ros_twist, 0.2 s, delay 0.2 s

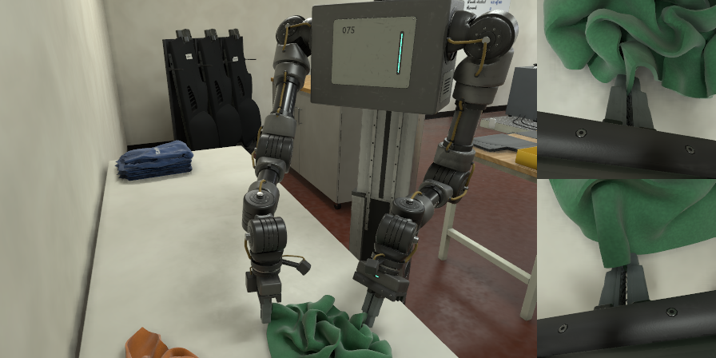R 566 -42 832, 7 0 -100, 69 72 5, 4. L 454 159 834, 43 -9 -90, -32 -95 -6, 3. Base. Camera 1126 376 1446, -76 -54 -36, -57 82 -2

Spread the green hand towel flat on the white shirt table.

right_twist: {linear: {x: -0.006, y: -0.034, z: 0.078}, angular: {x: 0.04, y: -0.32, z: -0.32}}
right_gripper: {position: 0.000}
left_twist: {linear: {x: 0.016, y: 0.022, z: 0.079}, angular: {x: 0.23, y: -0.15, z: -0.25}}
left_gripper: {position: 0.002}
cmd_vel: {linear: {x: 0.000, y: 0.000}, angular: {z: 0.00}}
